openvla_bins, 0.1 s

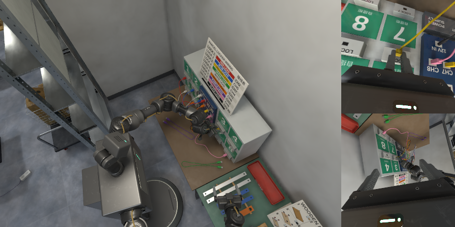R 300 411 1169, 2 -43 90, -99 8 7, 110. L 326 113 1504, 68 9 73, -42 -76 49, 15. Base. Camera 1643, -10 -49 -86

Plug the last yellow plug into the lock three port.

128 128 128 128 128 128 255 129 127 129 128 128 128 0 128 128 128
